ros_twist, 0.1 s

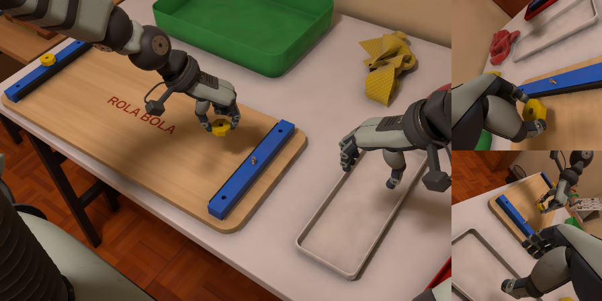R 488 -120 922, 0 1 -100, -2 100 1, 53, tips 12 6 104, 18 72 105, 3 72 105, -10 72 102. L 486 164 865, 0 0 -100, -65 76 0, 17, tips 12 -20 104, 12 -60 105, 5 -38 53, -9 -36 47. Base. Camera 39 -258 1485, 49 45 -75, 61 -79 -8

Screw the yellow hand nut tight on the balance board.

right_twist: {linear: {x: 0.000, y: 0.000, z: 0.000}, angular: {x: 0.00, y: 0.00, z: 0.00}}
right_gripper: {position: 0.053}
right_thumb: {thumb_x: 0.000, thumb_y: 0.000, thumb_z: 0.000}
right_index: {index_x: 0.000, index_y: 0.000, index_z: 0.000}
right_middle: {middle_x: 0.000, middle_y: 0.000, middle_z: 0.000}
right_ring: {ring_x: 0.000, ring_y: 0.000, ring_z: 0.000}
left_twist: {linear: {x: 0.008, y: -0.145, z: -0.031}, angular: {x: -0.03, y: -0.02, z: 0.15}}
left_gripper: {position: 0.002}
left_thumb: {thumb_x: 0.000, thumb_y: 0.000, thumb_z: 0.000}
left_index: {index_x: 0.000, index_y: 0.000, index_z: 0.000}
left_middle: {middle_x: 0.000, middle_y: 0.000, middle_z: 0.000}
left_ring: {ring_x: 0.000, ring_y: 0.000, ring_z: 0.000}
cmd_vel: {linear: {x: 0.000, y: 0.000}, angular: {z: 0.00}}
